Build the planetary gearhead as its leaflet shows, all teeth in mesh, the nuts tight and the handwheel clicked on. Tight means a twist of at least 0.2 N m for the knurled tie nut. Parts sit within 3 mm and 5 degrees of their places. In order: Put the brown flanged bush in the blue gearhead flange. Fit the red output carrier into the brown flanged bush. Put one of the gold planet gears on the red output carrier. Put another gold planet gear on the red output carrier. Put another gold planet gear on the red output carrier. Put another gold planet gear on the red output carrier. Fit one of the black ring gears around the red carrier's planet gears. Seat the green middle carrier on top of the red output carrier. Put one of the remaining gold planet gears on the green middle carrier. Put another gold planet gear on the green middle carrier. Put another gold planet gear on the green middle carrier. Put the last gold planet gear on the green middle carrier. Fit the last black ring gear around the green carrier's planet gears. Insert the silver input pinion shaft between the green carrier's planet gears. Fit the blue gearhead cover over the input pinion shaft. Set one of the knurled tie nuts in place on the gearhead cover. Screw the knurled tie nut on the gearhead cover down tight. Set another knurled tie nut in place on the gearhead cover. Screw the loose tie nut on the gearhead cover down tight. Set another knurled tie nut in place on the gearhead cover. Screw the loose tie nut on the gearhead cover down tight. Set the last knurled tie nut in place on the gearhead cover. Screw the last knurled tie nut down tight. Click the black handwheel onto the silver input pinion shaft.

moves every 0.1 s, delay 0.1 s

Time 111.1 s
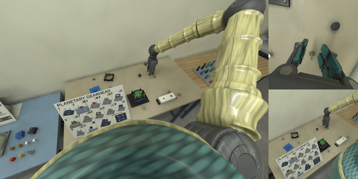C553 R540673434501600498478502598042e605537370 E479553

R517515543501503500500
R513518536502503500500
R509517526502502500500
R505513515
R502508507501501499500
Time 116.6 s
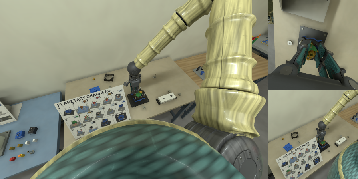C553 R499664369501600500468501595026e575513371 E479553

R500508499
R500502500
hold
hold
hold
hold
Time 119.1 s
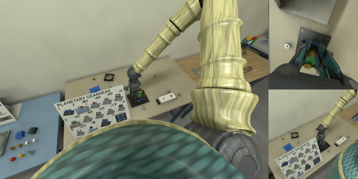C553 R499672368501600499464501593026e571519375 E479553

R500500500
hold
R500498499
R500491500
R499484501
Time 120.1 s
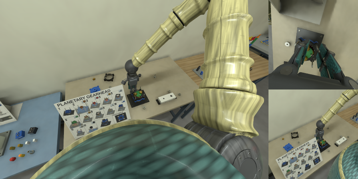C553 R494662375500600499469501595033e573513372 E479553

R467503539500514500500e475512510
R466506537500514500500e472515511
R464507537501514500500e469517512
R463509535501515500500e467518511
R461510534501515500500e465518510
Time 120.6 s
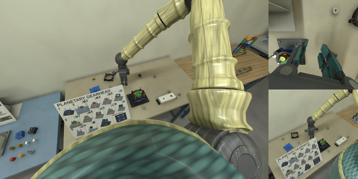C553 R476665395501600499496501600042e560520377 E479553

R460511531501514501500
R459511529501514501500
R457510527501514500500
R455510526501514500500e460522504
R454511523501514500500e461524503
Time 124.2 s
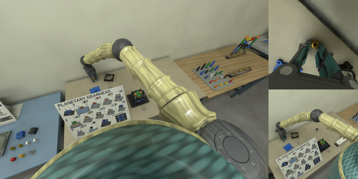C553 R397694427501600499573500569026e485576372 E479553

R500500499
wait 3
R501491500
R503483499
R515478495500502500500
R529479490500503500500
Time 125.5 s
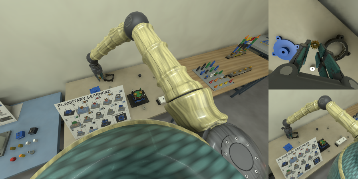C553 R419681419500600501577500563026e504548378 E479553

R550486479499505499500
R549486477499504500500e535466499
R549486476499504500500e534467497
R549487476499505499500e531468495
R548487475499505499500
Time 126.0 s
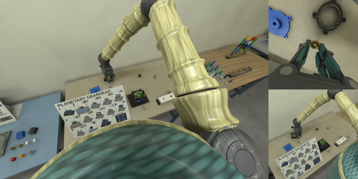C553 R446674408500600500582500557026e522527377 E479553

R547487473499505499500
R547487473499505499500
R546487472499505499500e525471487
R546487471499504499500e525472486
R546489469499504499500e521472485
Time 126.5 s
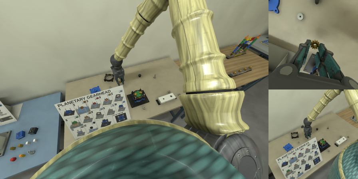C553 R471667393500600500587500549026e536509371 E479553

R545491468500505500500e516473484
R544494467500505500500
R543496467499504499500
R543499466499505499500
R540502467500505499500e485481483
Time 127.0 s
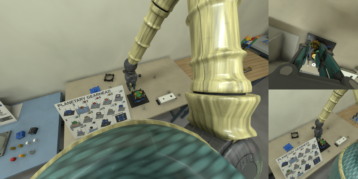C553 R496662376500600500591500541026e543494362 E479553

R533507471500503499500e472488487
R524511479499502499500e456496490
R513514488e453504494
R504514496e461509498
R500509499e478507500
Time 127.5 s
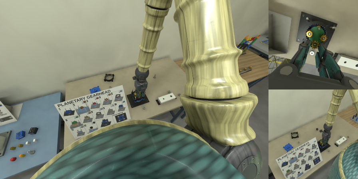C553 R512667363500600499593500536026e525489355 E479553

R500503500e492502500
Re498500499
R500499500e500499499
Re500500500
Re500500500
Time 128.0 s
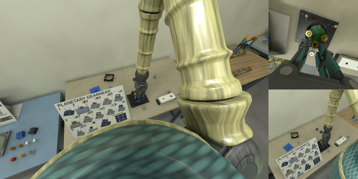C553 R512669362500600499593500536026e519491355 E479553

Re500500500
Re501500500
Re500500500
hold
hold
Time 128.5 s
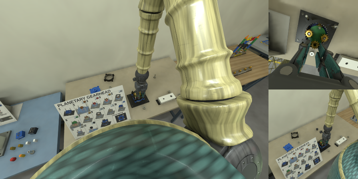C553 R512669362501600499593500536026e519491355 E479553

hold
R500502499
R500504498501499500500
R500505499
R499505499
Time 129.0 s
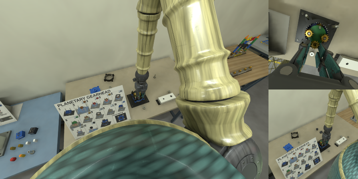C553 R512670362500600499593500537026e514492354 E479553

R500505500
R500505500
R500505500
R499505499500501500500
hold
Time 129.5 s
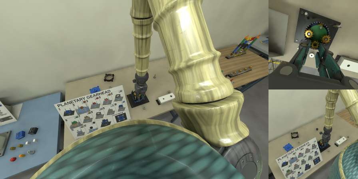C553 R512673362501600500593500537026e508495354 E479553

hold
hold
hold
hold
hold
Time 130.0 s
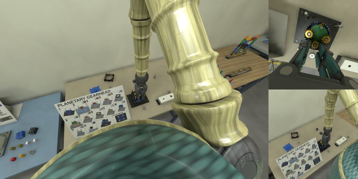C553 R512674362500600500593500536026e507496354 E479553

hold
hold
R500500500500500500510
R500500500500500500507
hold
hold
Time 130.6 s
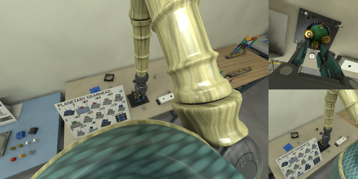C553 R512674362500600500593500536033e507496354 E479553

R500496500
R500488500
R500479500
R501470499
R500470499
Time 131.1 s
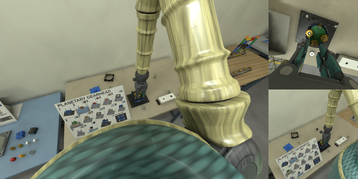C553 R512667362500600500593500536033e515491353 E479553

R500477500
R499487500
hold
R499499500
hold
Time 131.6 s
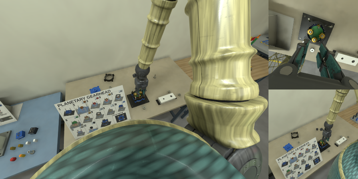C553 R512658362500600500593500536033e533483350 E479553

hold
Re505501502
Re513503504
Re519504506
Re524505508
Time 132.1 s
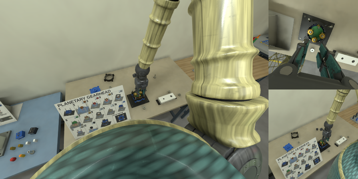C553 R512658362501600500593500536033e536483351 E479553

Re527507509
Re530509509
Re534511509
R500500499e536513510
Re538515510
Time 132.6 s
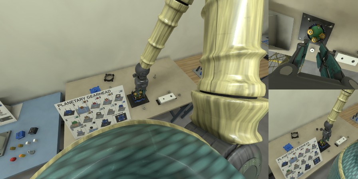C553 R512658362500600500593500536033e552487356 E479553

Re538517509
Re539520509
Re538521509
Re537523508
Re536524507
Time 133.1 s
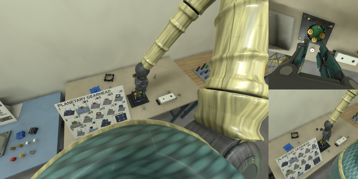C553 R512658362500600500593500536033e573497361 E479553

R500500500e524517504
Re510507502
hold
hold
hold
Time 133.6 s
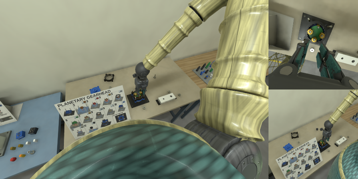C553 R512659362500600500593500536033e583504363 E479553

hold
R494501507
R487502516500501500500
R477505526500502499500e484510511
R470506535500502500509e480515514
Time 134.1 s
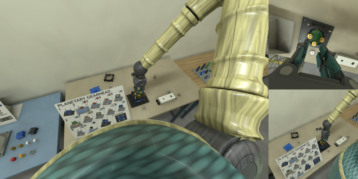C553 R508659367501600500594500535033e581505365 E479553

R466507539500502500500e476516515
R464507539500503500500e474517515
R462507537e473518515
R461507535501502501500e471518514
R458508534501503501500e469519513
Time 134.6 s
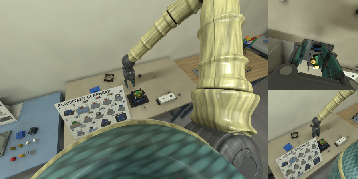C553 R489663388501600499595499531042e567514373 E479553

R457508531501503500500e467520512
R454508528501502500500
R453508525501502501500
R451508520501503501500e462521508
R449508516
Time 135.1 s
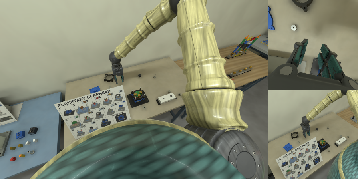C553 R464668403501600499596499527042e548525379 E479553

R448509511500502501500
R447508505500503501500e457520502
R447508499501503500500e457518499
R447508493501502500500e455516496
R449508487501502500500e455513493
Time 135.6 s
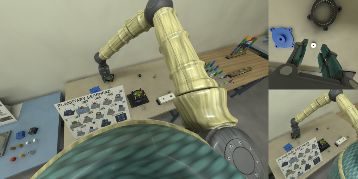C553 R435673407501600499598499522042e525536381 E479553

R449508483501503501500e458511491
R451509478e459512490
R454508475501502501500e461511489
R455508471501503500500e461511487
R457508468500503500500
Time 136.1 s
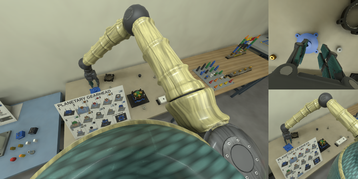C553 R409678396501600499598499517042e502544376 E479553

R459508465500502501500
R461508464500502501500
R463509462500502500500e466509482
R464509461500502500500e468510482
R468507464500502501500e470507482
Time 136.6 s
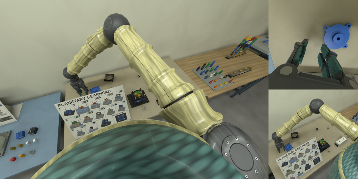C553 R387682376502600499599499513042e481549367 E479553

R473505469500502501500e476505484
R481504477e482505488
R489503486500501500500e491503493
R495501493e496502497
Re499500499
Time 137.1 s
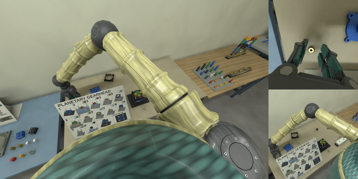C553 R376685363501600499599499510042e470552360 E479553

hold
hold
R500507499500499500500
R500514498501498500500
R500517498501497501500
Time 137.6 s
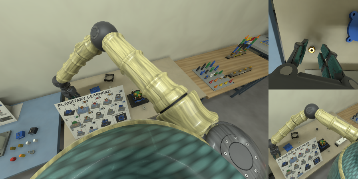C553 R376687363501600499599499511042e469553359 E479553

R499515499e499513502
R500512500500499500500e500512502
R501509501
hold
hold
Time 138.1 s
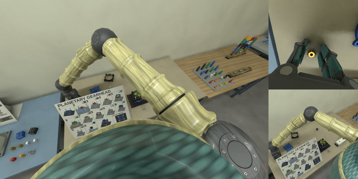C553 R376694363501600500599499514042e468559359 E479553

R500499499500500500460
R500500499500500500460
R500500500500500500460
hold
hold
hold
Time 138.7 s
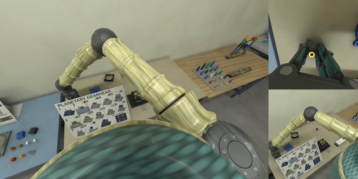C553 R376694363501600500599499514026e468559359 E479553

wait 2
R500492500
R503484502
R511480510500499500500
R522481518
R533484527500498500500e531484519
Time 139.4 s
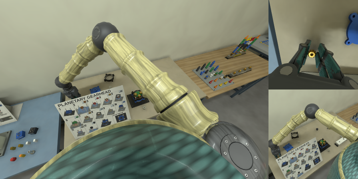C553 R379687366501600500599499515026e470554360 E479553

R540487531e536487522
R543489531499498500500e539486521
R544489528499497500500e538484518
R545490526500497499500e538485516
R547489525500498499500e539485515
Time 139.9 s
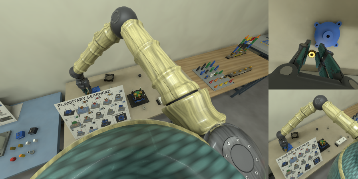C553 R401680381500600500598500519026e489544370 E479553

R548490522500498499500e540485513
R549489520500498499500e541483511
R551490516500498499500e542482509
R551489513500497500500e543483508
R551490509e543484506
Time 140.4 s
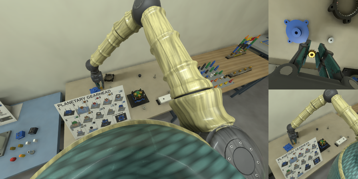C553 R428675392500600500597500523026e512535377 E479553

R553489508499498499500e544483504
R553490504499497499500e543484502
R553489501e544482499
R552489497500498499500e542483497
R552489494500497499500e542482495
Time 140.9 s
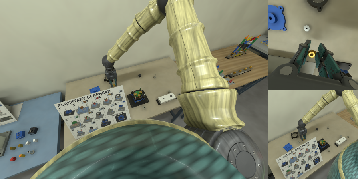C553 R457669394500600500596500527026e536525379 E479553

R551490491e542483494
R551490489499498499500e543484492
R551491487499497499500e542484490
R550492484e542485488
R548494482500498499500e539487488
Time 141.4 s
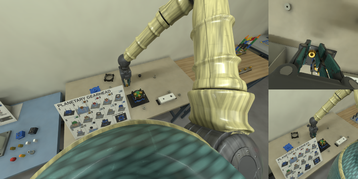C553 R486664389500600499595500532026e560516374 E479553

R544498482500498499500
R534505485
R523512489499499499500
R512515494
R504515498e497509505
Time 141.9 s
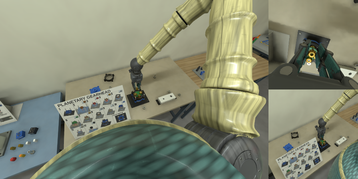C553 R505666381501600499594500535026e575512370 E479553

R500508500e498506504
Re500502501
hold
R499500499
hold
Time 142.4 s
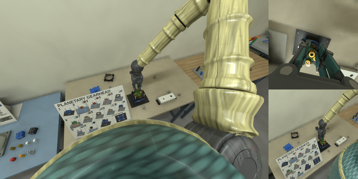C553 R505669381501600499594499535026e574514371 E479553

R499502499
R499503499501501501500
R499504500
R499505500
R499505499
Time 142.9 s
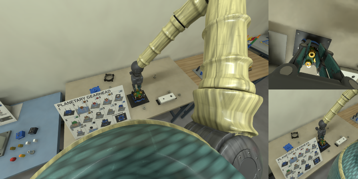C553 R505671381500600500594500534026e573514372 E479553

R499505499500499500500
R499505499500498500500
R499505500
R499503500500499500500
hold
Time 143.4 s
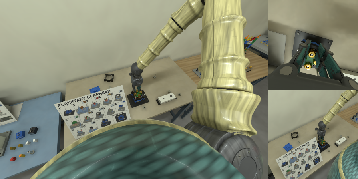C553 R504674380500600500593500536026e571516373 E479553

hold
R500500500
hold
hold
hold
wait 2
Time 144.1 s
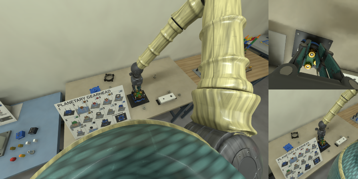C553 R504673381500600500593500536026e571516373 E479553

hold
hold
R500500500500500500510
R500500500500500500507
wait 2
R499498499
R499490499
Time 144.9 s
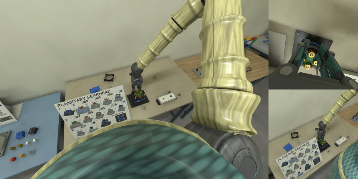C553 R504674381500600500593500536033e571516373 E479553

R499483500
R496479503
R489479507500501500500e504492495
R477484517500503500500e493499501
R467492526500505499540e481506507
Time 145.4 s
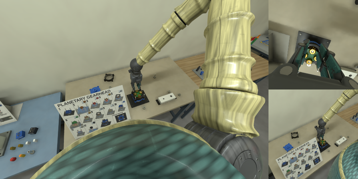C553 R502665382500600500593500536033e574511370 E479553

R460500530500507499540e472512511
R459505531500507500540e469516513
R459508531500507501540e467519513
R459512531500507501538e466522513
R460515531501506500500e465524512
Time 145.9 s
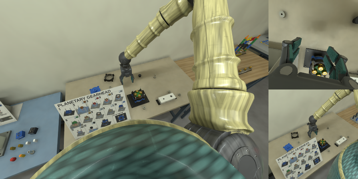C553 R482665398501600499597499524087e559518376 E479553

R460516531501506500500e465526511
R459518531501507501500e465528510
R460518531501507501500e466529509
R461517530501507501500e466530507
R461518531501507501500e465533506
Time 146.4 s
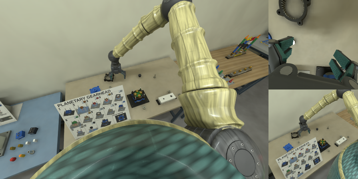C553 R460674415501600499599499512111e540534382 E479553

R461518531501506500500e465532503
R462517530502506500500e465534502
R465516526502506501500
R472514522501505501500
R480510516501503501500
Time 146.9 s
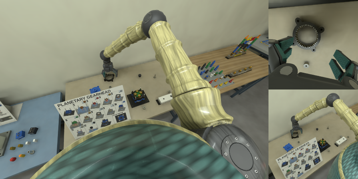C553 R439683431501600498600499499111e522552384 E479553

R489508510502502500500
R496504505
hold
hold
hold
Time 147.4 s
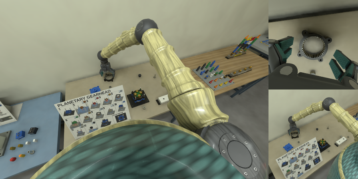C553 R433687436501600500600499496111e515559383 E479553

R500507500
R500513499
R500516499
R500515500
R501512500
